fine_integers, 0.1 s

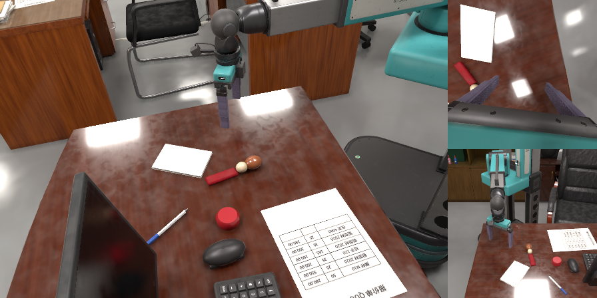R 494 536 863, 1 0 -100, 30 -95 0, 128. Camera -9 1279 1570, 42 -58 -70, -84 -53 -7
49433,53617,86295,31020,4750,86,12800

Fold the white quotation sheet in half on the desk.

44627,56551,86282,30876,5837,-31,12800
